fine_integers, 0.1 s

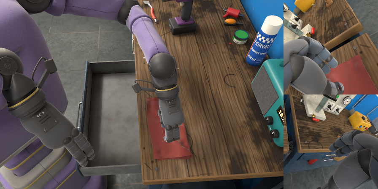R 406 80 1109, 0 0 -100, 100 0 0, 83, tips 17 -11 104, 26 92 107, 7 92 107. L 496 319 934, 3 -1 -100, -87 49 -3, 27, tips 16 -19 105, 26 -62 107, 7 -62 107. Camera 667 19 1585, -39 44 -81, 75 66 -1
40592,8004,110884,22212,22213,-48,8260,1666,-1083,10422,2632,9175,10657,718,9175,10657,49589,31936,93384,-15809,26942,-385,2734,1636,-1867,10546,2632,-6161,10652,718,-6161,10652

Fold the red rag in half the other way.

40605,7999,110877,22215,22216,-29,8260,1666,-1081,10422,2632,9174,10657,718,9174,10657,51010,30893,93677,-13800,27961,-382,2762,1649,-1840,10548,2632,-6168,10648,718,-6168,10648
